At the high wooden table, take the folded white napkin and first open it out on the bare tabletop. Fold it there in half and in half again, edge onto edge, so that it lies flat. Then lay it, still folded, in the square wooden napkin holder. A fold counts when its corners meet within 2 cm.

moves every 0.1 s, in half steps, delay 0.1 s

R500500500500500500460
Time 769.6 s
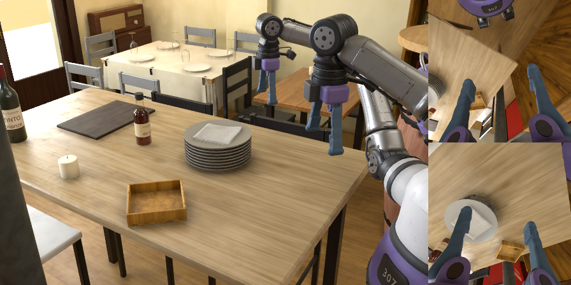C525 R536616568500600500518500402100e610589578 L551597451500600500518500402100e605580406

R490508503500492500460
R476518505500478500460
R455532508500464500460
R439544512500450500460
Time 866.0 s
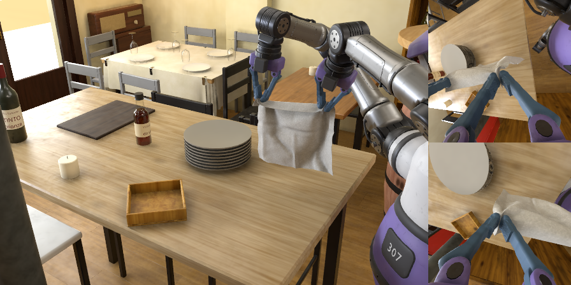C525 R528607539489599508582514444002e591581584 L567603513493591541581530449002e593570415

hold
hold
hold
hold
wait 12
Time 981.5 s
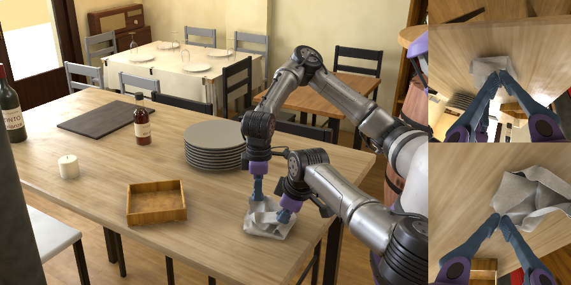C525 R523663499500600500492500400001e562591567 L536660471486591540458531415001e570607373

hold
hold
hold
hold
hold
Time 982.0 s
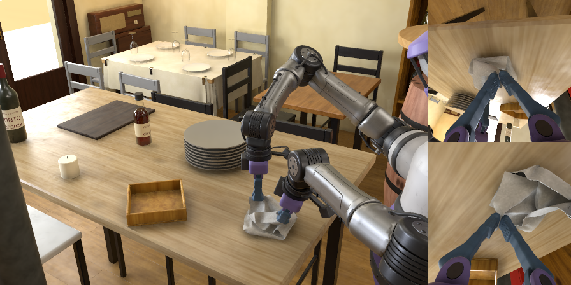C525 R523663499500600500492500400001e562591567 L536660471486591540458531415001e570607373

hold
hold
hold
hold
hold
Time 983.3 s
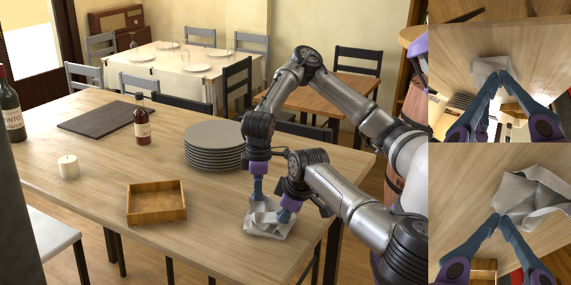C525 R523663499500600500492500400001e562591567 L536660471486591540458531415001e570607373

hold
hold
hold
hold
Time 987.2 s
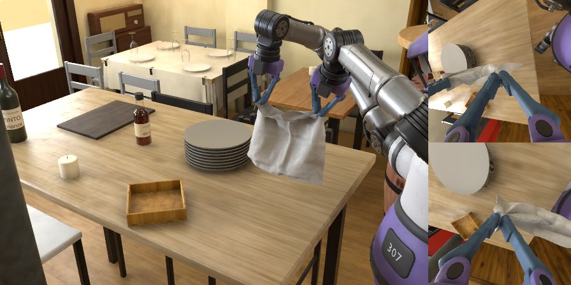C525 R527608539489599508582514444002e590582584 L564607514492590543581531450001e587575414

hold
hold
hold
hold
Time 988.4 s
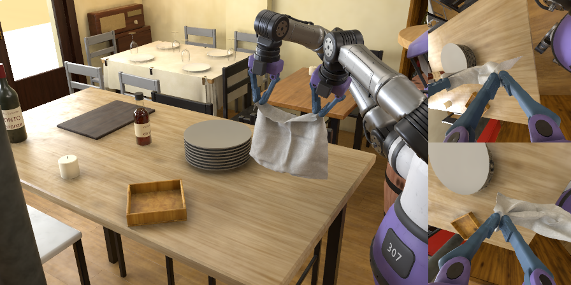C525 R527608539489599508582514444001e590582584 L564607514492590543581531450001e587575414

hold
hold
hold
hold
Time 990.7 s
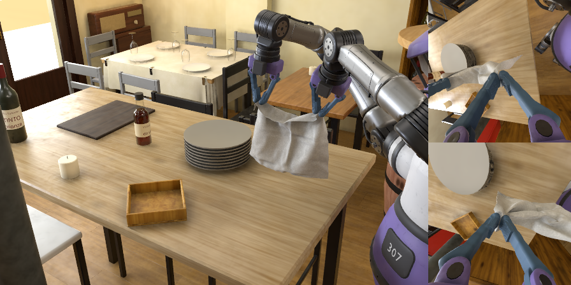C525 R527608539489599508582514444002e590582584 L564607514492590543581531450001e587575414

hold
hold
hold
hold
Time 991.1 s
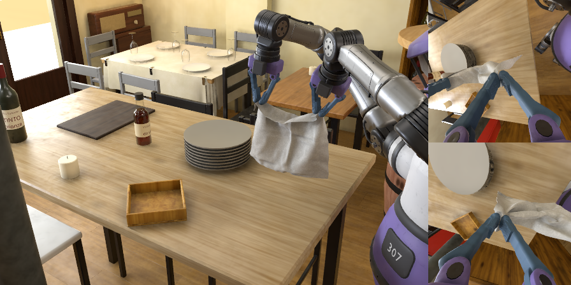C525 R527608539489599508582514444002e590582584 L564607514492590543581531450001e587575414

hold
hold
hold
hold
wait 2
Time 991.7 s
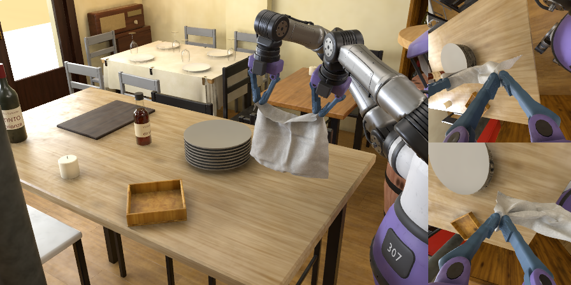C525 R527608539489599508582514444002e590582584 L564607514492590543581531450001e587575414

hold
hold
hold
hold
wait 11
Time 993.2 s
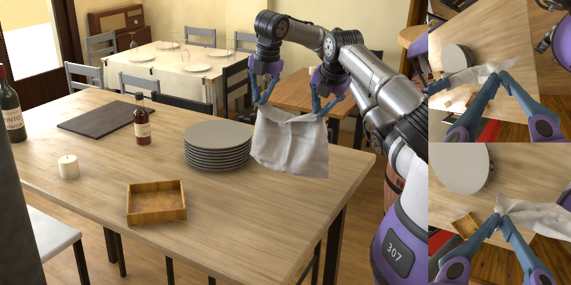C525 R527608539489599508582514444002e590582584 L564607514492590543581531450001e587575414

hold
hold
hold
hold
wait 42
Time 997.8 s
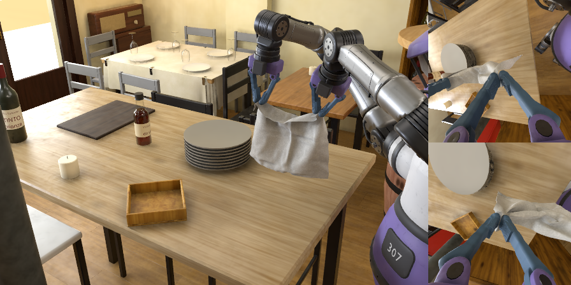C525 R527608539489599508582514444001e590582584 L564607514492590543581531450001e587575414

hold
hold
hold
hold
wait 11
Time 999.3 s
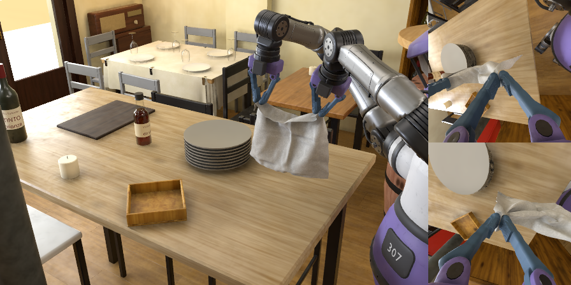C525 R527608539489599508582514444001e590582584 L564607514492590543581531450001e587575414

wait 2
R498516501499500498500 L500518500498500501500
R495536498498500496500 L500538496496500500500
R490558494496500495500 L494556487493500499500
R484570486495500494500 L488568479490500498500
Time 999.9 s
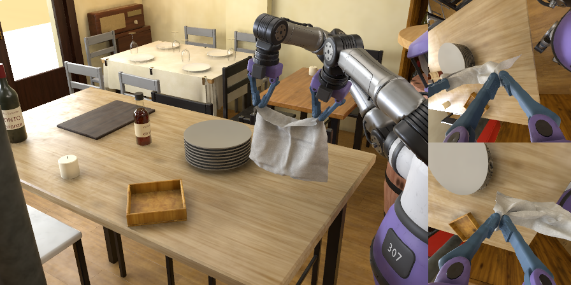C525 R527612539490599507582512444002e589583585 L564611514492591542581530449001e586576414

R476570474495500494500 L481570469487500495500
R473564462496500495500 L474564459485500496500
R470560457496500495500 L471560454483498497500
R469558455496500495500 L470558452483498497500
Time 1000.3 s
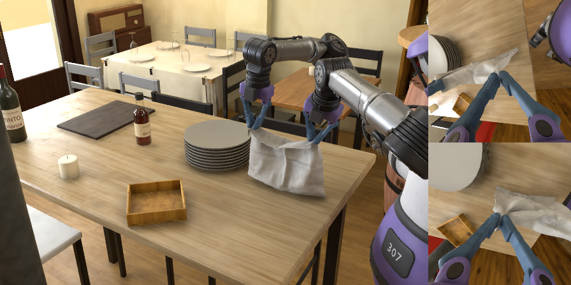C525 R522627533495600504582507444001e584586584 L560626507494594533581524447001e582580411

R468556453496500495500 L467556451483500497500
R467556451496500497500 L467556450485500496500e487514486
R467554450496500497500 L467556450486500498500
R467552450 L467556450486500498500
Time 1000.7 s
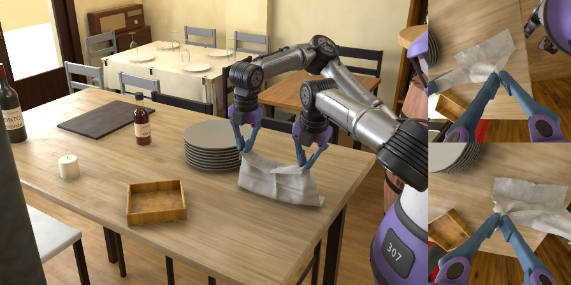C525 R515640523499600501582502443001e574586577 L552639496496598521582515445001e578584408

R467552450495500503500 L467554451488500497500
R467552450492500506500 L467554450488500497500
R467550450492500511500 L466552448488500499500
R464548449493500512500 L466552448490500498500
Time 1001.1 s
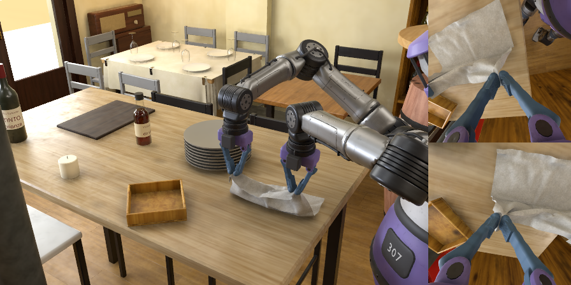C525 R507652511498600498582500443002e565587568 L545651485498599511582508444001e574589405

R466548448490500512500 L466552448490500498500
R466550448490500512500 L466552448491500500500
R466550452492500511500 L467552451491500500500
R470550457494500510500 L473552458490500498500e490520494
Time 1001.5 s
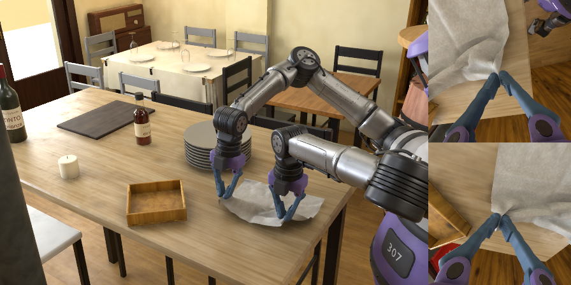C525 R499664500490599492582504443001e558591562 L537663474499600504582503443001e571594400

R484544477498500505500 L485548478e492516502
R498534496502500499500 L498540496
R503518505 L502522504
hold
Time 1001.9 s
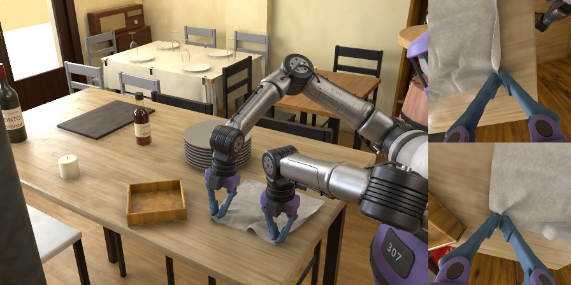C525 R496673494487599491582505443001e553594557 L533674468500600500582500443001e569598399

hold
R500502500
hold
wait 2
L502502499
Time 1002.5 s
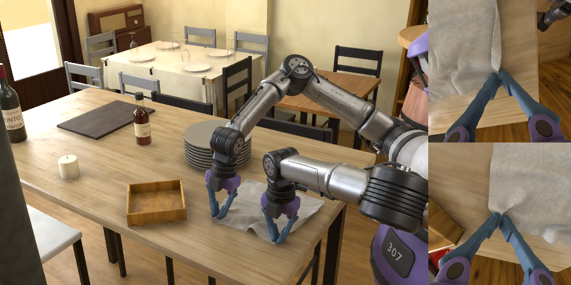C525 R496674495487599491582505443002e553595557 L533674468500600500582500443001e569599399

L504502498
L505502497
L508502494
L512500492
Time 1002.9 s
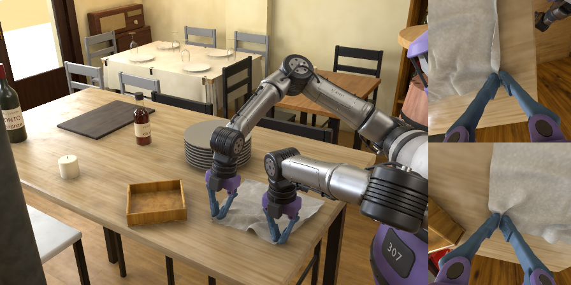C525 R496674495487599491582505443002e553595557 L534674468500600500582500443001e569598399

L510500493
L507500497
hold
hold
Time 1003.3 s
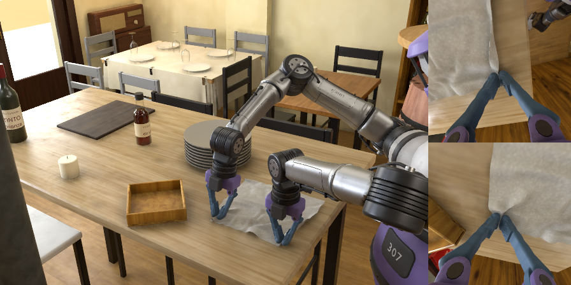C525 R496674495487599491582505443001e553595557 L536674467500600500582500443001e569597397

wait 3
L500500500500500500513
L500498500
hold
L502500499
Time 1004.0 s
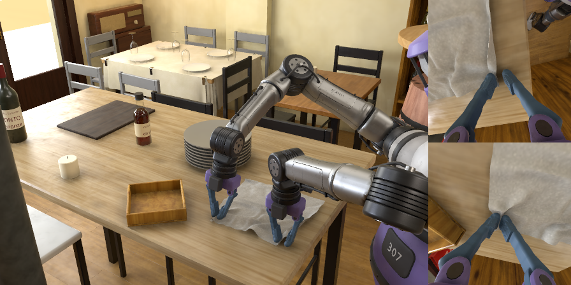C525 R496674495487599491582505443001e553595557 L536674467500600500582500443014e569597397

L505500497
L512500492
L521502488
L527502482
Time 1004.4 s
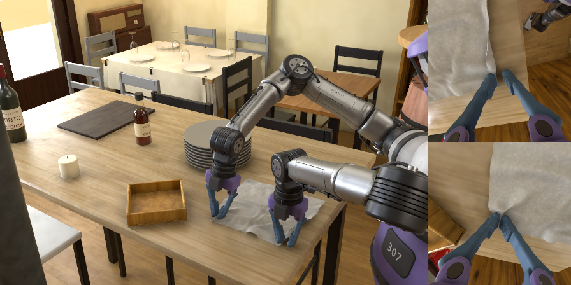C525 R496674495487599491582505443001e553595557 L538674465500600500582500443014e570596396

L530500483
L528498484
L522486490
L511474495
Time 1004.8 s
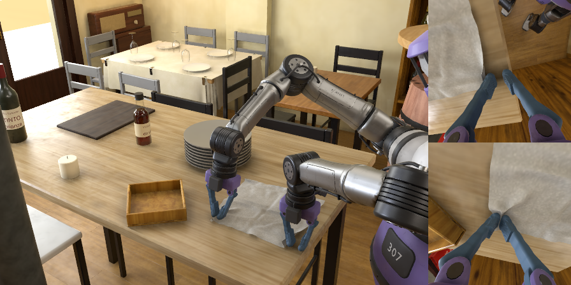C525 R496674495487599491582505443001e553595557 L544673462500600500582500443014e571594391

L499472503
L489474510
L483474515
L482476518
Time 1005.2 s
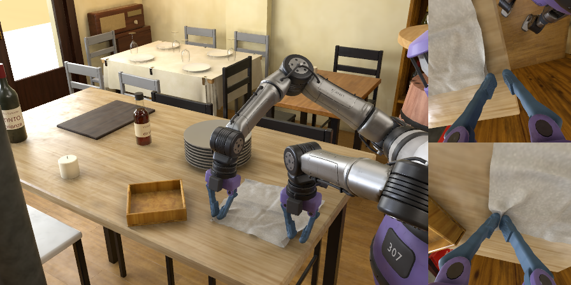C525 R496674495487599491582505443001e553595557 L544667463500600500582500443014e573592391

L481478516e502494521
L481478516
L484482512
L489488510
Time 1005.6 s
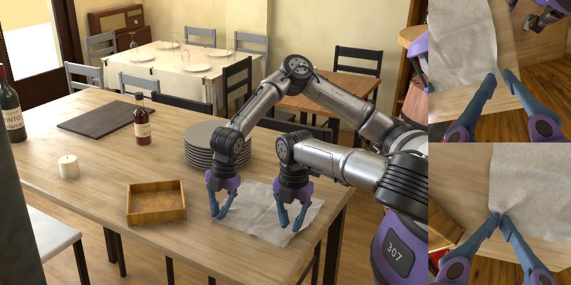C525 R496674495487599491582505443001e553595557 L540662466500600500582500443014e573591395

L494494505
hold
hold
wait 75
L496506500500500500486
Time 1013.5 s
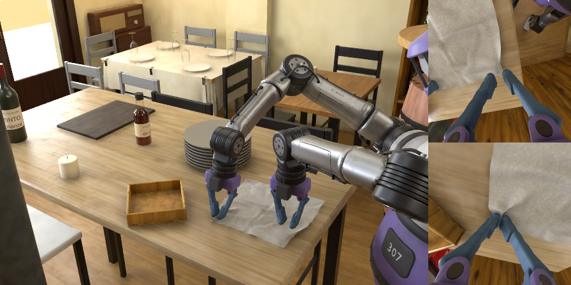C525 R496674495487599491582505443001e553595557 L538661467500600500582500443014e573591396

L489516501
L484526503
L479532503
L479534503
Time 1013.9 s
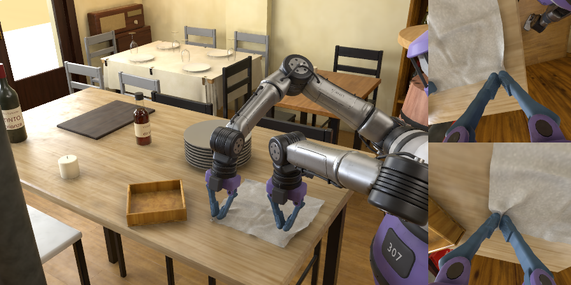C525 R496674495487599491582505443001e553595557 L536665468500600500582500443000e571593397

L483536502
L495534498
L505532493
L518520487
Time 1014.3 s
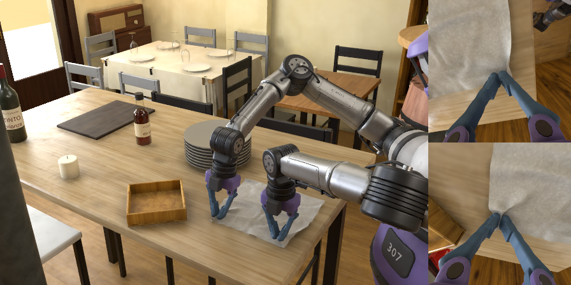C525 R496674495487599491582505443001e553595557 L534673468500600500582500443000e569598399

L529506482
L527500482
L520500486
L510504493
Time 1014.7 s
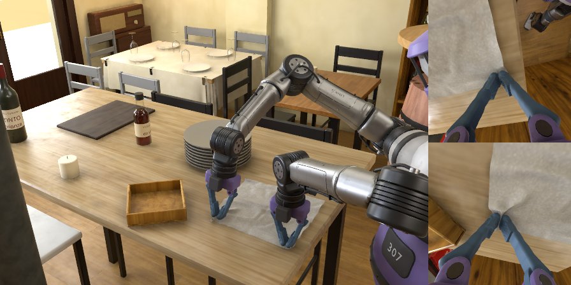C525 R496674495487599491582505443001e553595557 L539674464500600500582500443000e570596394

L504506498
hold
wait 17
L502496499
L502486499e507488501
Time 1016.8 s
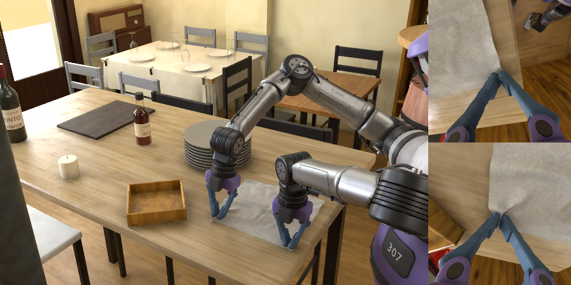C525 R496674495487599491582505443001e553595557 L540675463500600500582500443000e570596393

L498470505
L497460512
L497458517
L497462517
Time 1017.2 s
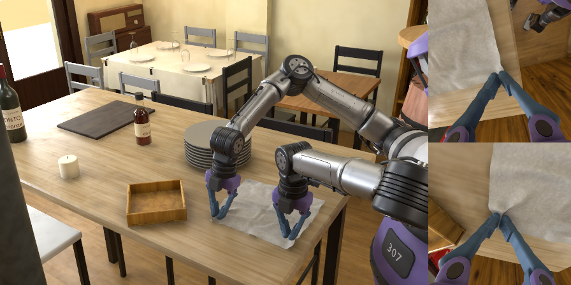C525 R496674495487599491582505443001e553595557 L539668465500600500582500443000e572593394

L496468515
L496478511
L498490505
hold
